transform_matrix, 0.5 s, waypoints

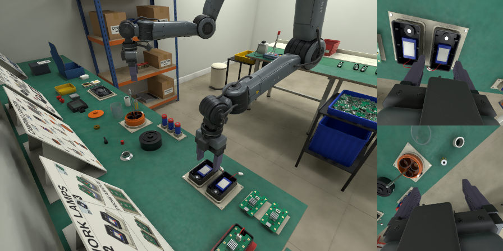R 531 -182 210, 0 0 -100, 0 -100 0, 94. L 281 334 68, 3 2 -100, 56 -83 0, 64. Base. Camera 440 815 575, -15 -81 -57, -98 18 0
right matrix: 1.000 0.000 0.000 0.531 0.000 -1.000 0.001 -0.182 0.000 -0.001 -1.000 0.210; gripper: 0.094
left matrix: 0.830 0.557 0.032 0.281 0.556 -0.831 0.025 0.334 0.040 -0.003 -0.999 0.068; gripper: 0.064
base: 0.000 0.000 0.000

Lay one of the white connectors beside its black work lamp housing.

right matrix: 1.000 0.000 0.000 0.530 0.000 -1.000 0.001 -0.182 0.000 -0.001 -1.000 0.210
left matrix: 0.813 0.558 0.167 0.227 0.546 -0.830 0.114 0.325 0.202 -0.002 -0.979 0.065; gripper: 0.028
